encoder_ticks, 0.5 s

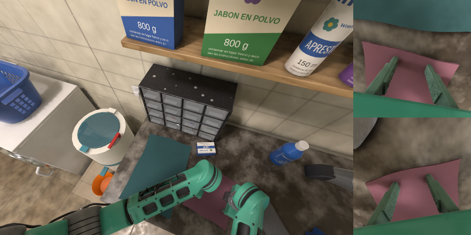R joints -16 -28 67 52 144 111 60, 414 -114 8, 0 0 -100, -98 -18 0, 60. L joints -28 -19 50 66 140 118 89, 387 29 9, 0 0 -100, 98 18 0, 61. Torso joints 442. Base. Camera 253 44 751, 41 34 -85, 64 -77 0
1860,1725,2816,2642,3682,3315,2731,60,1728,1826,2612,2795,3645,3387,3062,61,442,0,0,2048

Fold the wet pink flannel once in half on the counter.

1859,1723,2812,2643,3685,3309,2735,50,1728,1824,2608,2797,3650,3380,3066,47,441,0,0,2048
